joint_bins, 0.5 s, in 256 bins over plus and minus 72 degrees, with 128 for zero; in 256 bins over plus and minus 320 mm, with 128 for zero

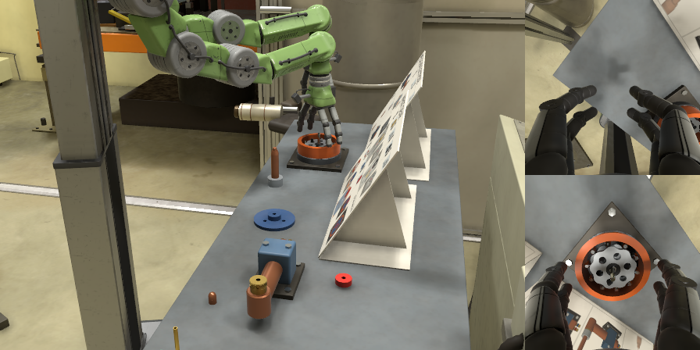R joints -38 28 30 37 141 116 63, 519 140 84, 1 1 -100, -44 90 0, 126, tips 19 -74 147, 18 73 147, -18 72 147, -18 -73 147. L joints 20 5 70 20 40 -118 133, 549 368 120, 0 0 -100, 40 -92 0, 46, tips 19 31 147, 18 -31 146, -18 -31 147, -18 31 147. Torso joints 825. Base. Camera 243 -1494 699, 6 91 -41, 100 -8 -2

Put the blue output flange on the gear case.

140 87 179 143 100 171 88 255 128 128 128 128 128 128 128 128 128 128 128 128 117 114 140 132 129 125 130 93 128 128 128 128 128 128 128 128 128 128 128 128 128 128 128 128
